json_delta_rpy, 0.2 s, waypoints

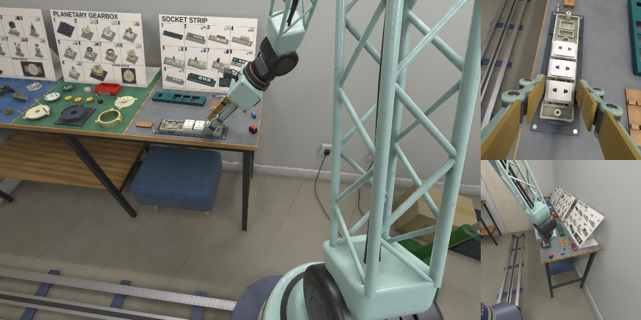R 688 85 49, 28 57 -78, 90 -44 0, 54. Base. Camera 53 185 590, 61 -20 -77, -32 -95 0

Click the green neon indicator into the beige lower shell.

{"arm": {"position": {"x": 2.4, "y": -6.0, "z": 19.9}, "rotation": {"roll": 0.0, "pitch": 0.0, "yaw": -0.5}}, "base": {"forward": 0.1, "left": 0.1, "turn_left": 0.0}}
